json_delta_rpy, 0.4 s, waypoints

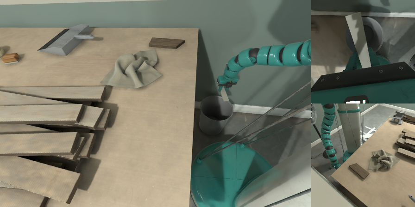R 419 -260 473, 10 -3 -99, -50 -86 -2, 31. Camera 15 465 1318, 55 -29 -79, -56 -82 -9

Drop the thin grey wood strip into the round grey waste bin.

{"arm": {"position": {"x": -7.0, "y": 0.1, "z": -83.7}, "rotation": {"roll": -0.2, "pitch": -0.8, "yaw": 0.1}, "grip": 0.10}}
